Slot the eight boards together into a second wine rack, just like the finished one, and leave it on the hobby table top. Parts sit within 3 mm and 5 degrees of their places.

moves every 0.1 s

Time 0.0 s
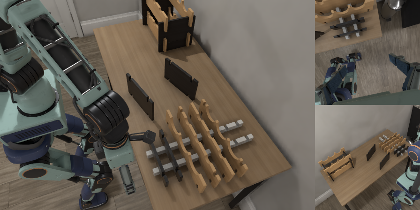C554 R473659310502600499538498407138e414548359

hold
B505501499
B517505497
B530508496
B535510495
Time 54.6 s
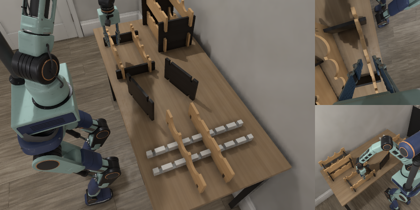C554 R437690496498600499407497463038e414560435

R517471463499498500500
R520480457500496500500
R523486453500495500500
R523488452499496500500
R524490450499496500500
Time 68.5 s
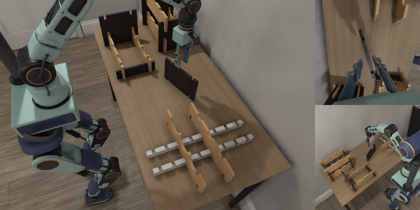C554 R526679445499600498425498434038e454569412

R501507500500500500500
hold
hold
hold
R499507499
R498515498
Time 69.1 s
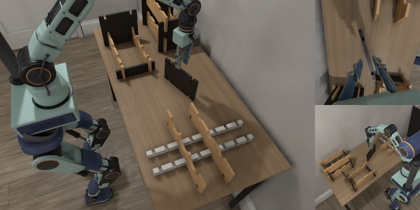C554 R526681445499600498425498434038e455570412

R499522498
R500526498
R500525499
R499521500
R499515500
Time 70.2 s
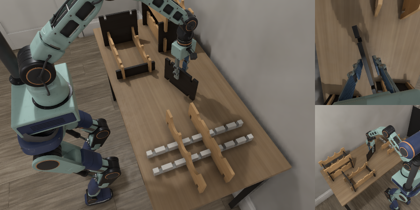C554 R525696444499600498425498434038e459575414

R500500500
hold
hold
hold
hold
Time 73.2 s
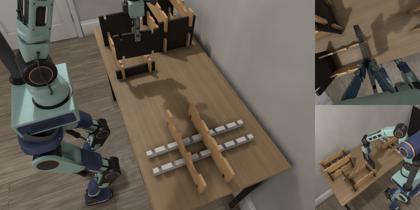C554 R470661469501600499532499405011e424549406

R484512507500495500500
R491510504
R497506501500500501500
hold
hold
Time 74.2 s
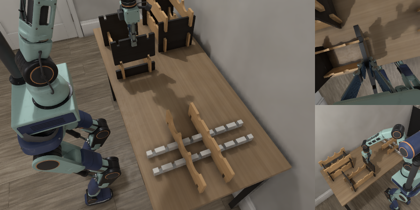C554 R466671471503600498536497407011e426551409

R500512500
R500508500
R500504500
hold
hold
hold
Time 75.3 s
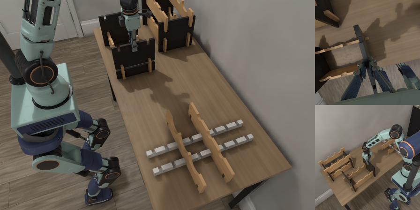C554 R466679471503600498536497407011e429553412

R500512500
R500507500
hold
hold
R500499500
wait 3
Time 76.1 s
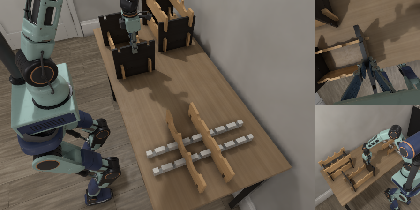C554 R466681471503600498536497407011e430554414

R500500500500500500527
hold
hold
hold
hold
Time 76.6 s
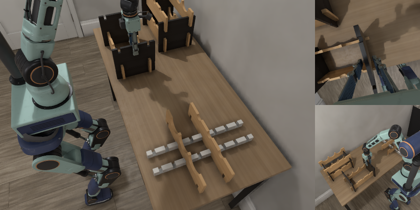C554 R466681471503600498536497407038e430554414

hold
R500497500
R500489500
R500478500
R500465501
R502461495500501500500
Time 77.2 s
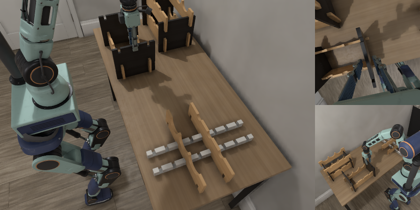C554 R466672471503600498536497407038e427551410

R509468478500503500500
R516481463499506500500
R521492456500512501500
R522500456500516501500
R521505455500518501500
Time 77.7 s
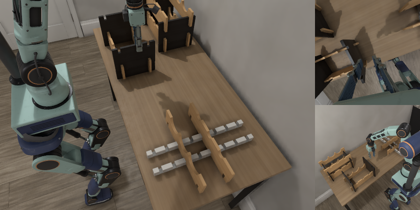C554 R475663453502600498521498402038e421547400

R520506455499519500500
R518506455499519500500
R518506456500519500500
R520508456500518500500
R521509455499519500500
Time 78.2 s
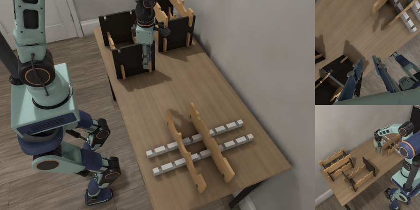C554 R487666429501600498485498401038e422546395

R520509456499519500500
R521509455500519499500
R521509456500518499500
R521510456499519500500
R519510458499518500500
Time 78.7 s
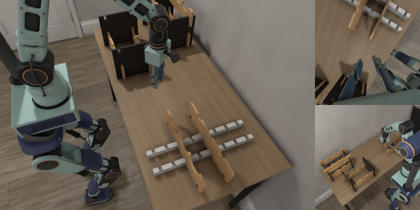C554 R499671405500600498452498412038e430548391

R519510457500518500500
R519509456500519499500
R519510456500519499500
R520511456499519500500
R521512457499518500500
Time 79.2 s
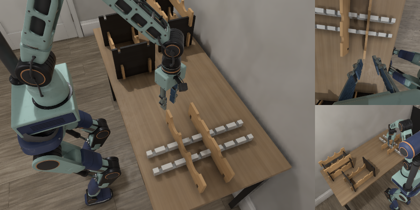C554 R510677382499600498425498434038e440553387

R522512456500519499500
R521512456500518499500
R520512456500516499500
R518514460500513499500
R515516467499508499500
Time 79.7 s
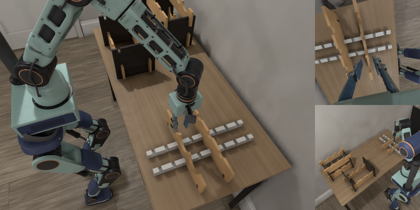C554 R522684358498600499408498461038e453562380

R511516476499504500500
R507513487
R503510493
R501505498
hold
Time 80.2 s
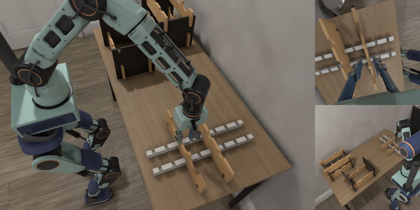C554 R525690351498600499407498464038e459568376

hold
hold
R500509500500500499500
R500519499
R500531499
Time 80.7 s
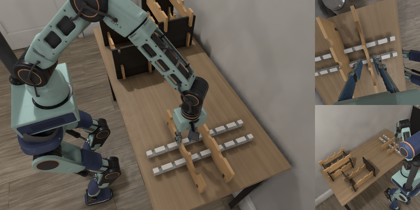C554 R525694351499600499407499464038e460569376

R501538500e515518492
R501537501
R502531501
R501523501
R501515500
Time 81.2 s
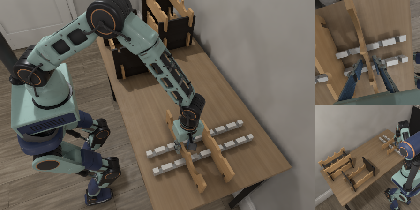C554 R526711351499600499407498464038e468578373

R500507500
hold
hold
hold
R500500500500500500462
hold
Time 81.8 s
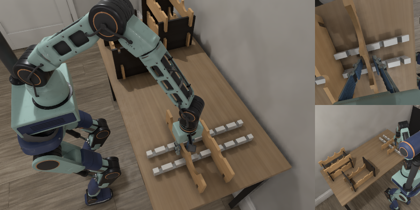C554 R526713351499600499407499464038e468579373

hold
hold
hold
hold
hold
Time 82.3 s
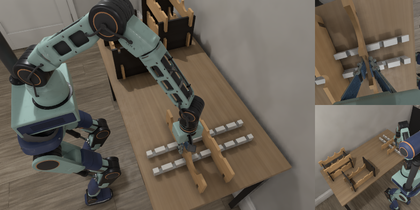C554 R526713351499600499407499464011e469579373

hold
R500498500
R500492500
R500483500
R500472500
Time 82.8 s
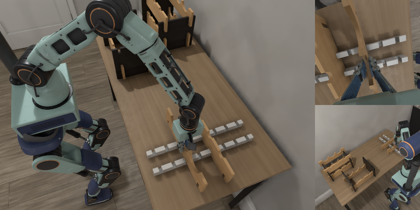C554 R526708351499600499407499464011e467577373

R499462501
R496453507
R493450516
R491453527
R490459535
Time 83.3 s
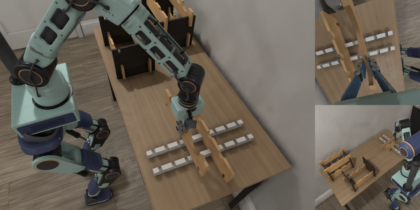C554 R523684360500600498407499464011e455564379

R489467540
R488471542
R486473546
R485475548
R485477550
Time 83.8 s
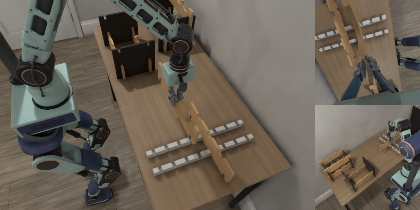C554 R515669384500600498407499464011e440554389

R485479551
R484483550
R484485551
R483486552
R483485551
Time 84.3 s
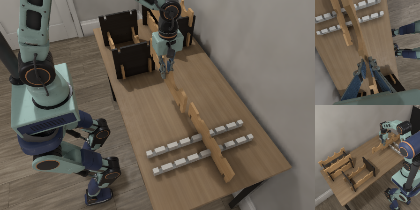C554 R505661411499600498407499464011e429549396

R483487552
R484489551
R484490552
R484489552500499500500
R483489553
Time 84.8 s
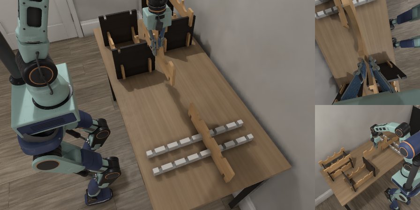C554 R496654439500600498407499464011e424548401

R482490554
R482491553
R483491553
R484492553
R483493553
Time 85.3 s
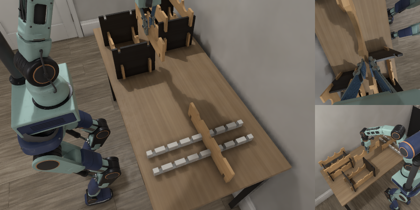C554 R486650468499600497407499464011e423550411

R484495553
R484497552
R484499552
R484501551
R484505550
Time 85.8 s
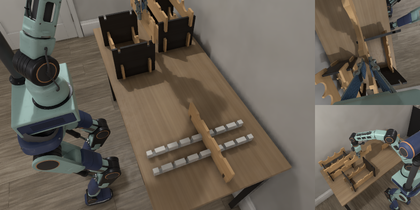C554 R477649496499600497407498464011e425557425

R484509548
R487514539
R489517528
R494516516
R498513506
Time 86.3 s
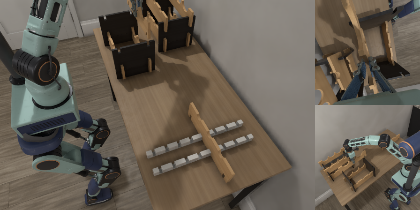C554 R471658511499600498407499464011e426566438

R501507501
hold
hold
R500507500501499500500
R500515501e505502500
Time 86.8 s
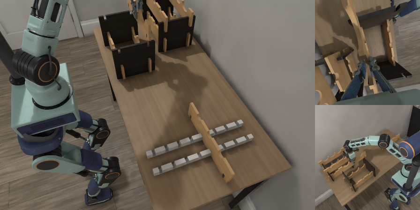C554 R471661512499600499407499463011e427567438

R500520501
R501520501
R500517500
R500512499
R499506499
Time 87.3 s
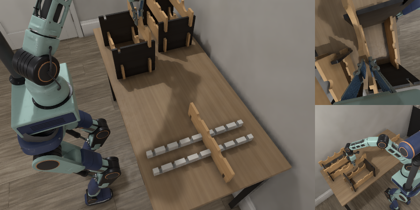C554 R471670512499600499407499463011e429569439

hold
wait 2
R501500500
R501502500500501500500
R500507499
R499511499
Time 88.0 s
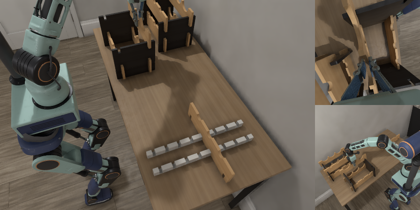C554 R471672512499600499407499464011e429570440

R500513500
R500513500
R500510500
R500507500
hold
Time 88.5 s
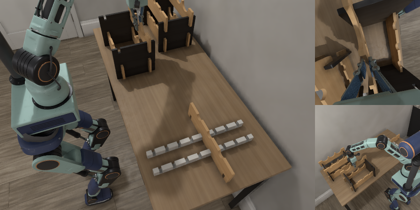C554 R471678512499600499407499464011e430571442

hold
R500502500500500500527
hold
hold
hold
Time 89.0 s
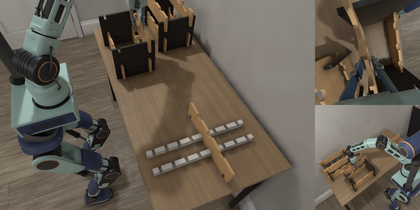C554 R471678512500600499407499464036e430572442

hold
hold
R499498500
R499490500
R499480500
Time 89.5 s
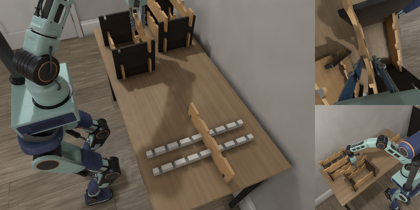C554 R471675512500600499407499464038e429571441

R501467501
R502457500
R504451496
R506453489
R513466473
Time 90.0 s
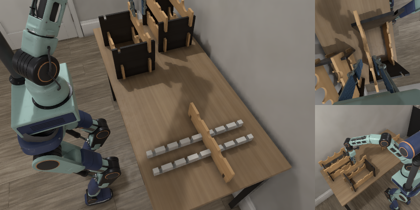C554 R473652509500600499407500463038e427565435

R521480458
R525493451
R525500452
R525503452
R526504452
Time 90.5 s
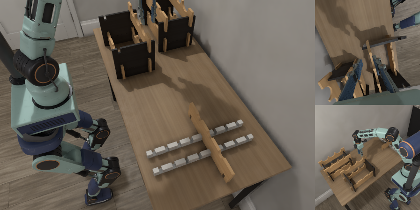C554 R487650483499600500407499464038e427556421

R526505452
R526507451
R525508451
R526509450
R525509450
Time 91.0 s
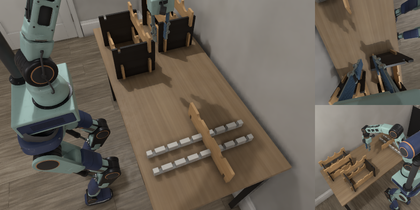C554 R501654456499600500407499464038e431553411

R525510452
R524511453499500500500
R523512454
R524512453e515504485
R525512452
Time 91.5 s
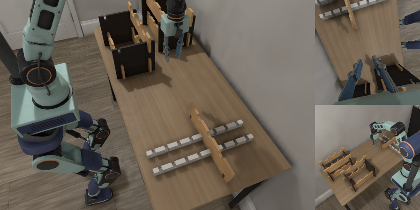C554 R515660431499600499407499464038e437554404

R525510452
R524510452
R524511451
R524513450
R524514451
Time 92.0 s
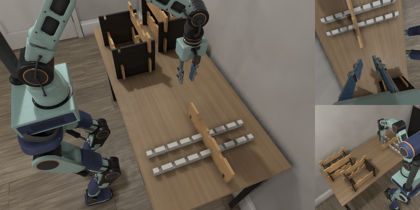C554 R529667405499600499407499464038e447559397

R524514452
R525514453
R525515454
R525516454
R524518454
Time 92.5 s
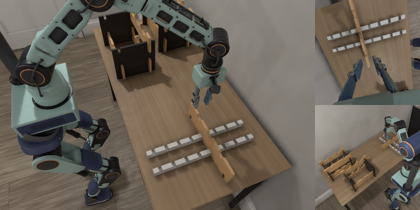C554 R541674382499600499407498464038e460569388

R523521454
R520523459
R517524467
R513522476
R508518486
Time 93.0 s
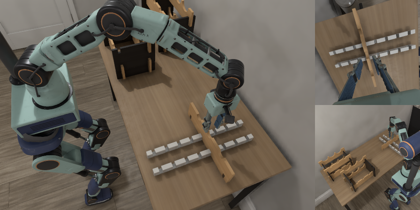C554 R552687362499600499407498464038e471582378

R504514493
R501507499
R500502500499501500500
hold
R500500501500500500500
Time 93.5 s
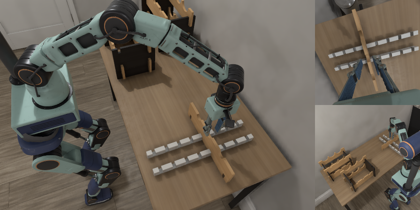C554 R553690361499600498407498464038e473585377

R500501500
R500508500
R500516501
R501524502
R502528503
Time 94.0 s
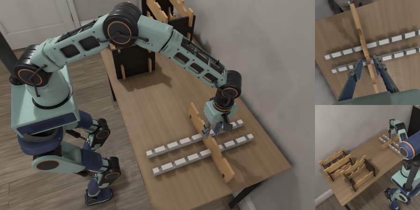C554 R553698361499600498407498464038e474588377

R501528502
R500524500
R499517500
R499511500
R500506501
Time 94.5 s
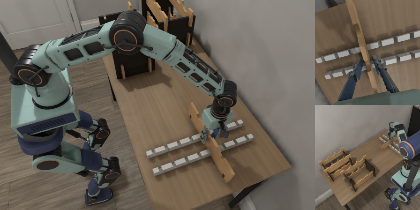C554 R553708362499600498407498464038e477593377

hold
hold
hold
R500499500500500500462
hold
hold
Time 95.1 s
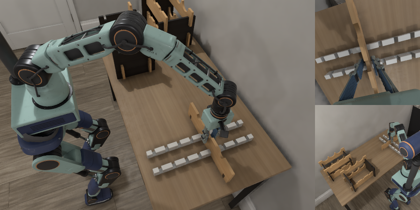C554 R553708362499600498407498464031e477594377

hold
hold
hold
hold
hold
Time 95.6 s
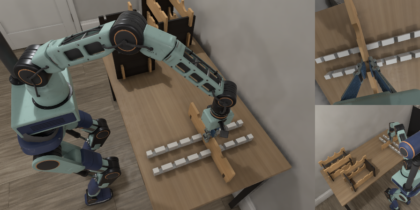C554 R553708362499600498407498464011e477594377

R500496500
R500488500
R499477500
R499467501
R498458502
